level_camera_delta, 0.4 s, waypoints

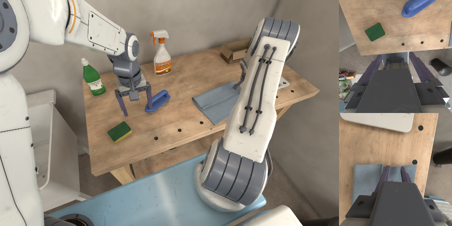R 437 638 621, 39 90 19, 45 0 -90, 30. L -114 458 361, 0 100 0, 93 0 37, 80. Camera 1555, 0 80 60, 100 0 0

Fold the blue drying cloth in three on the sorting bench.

R533503444492500517500 L500500500
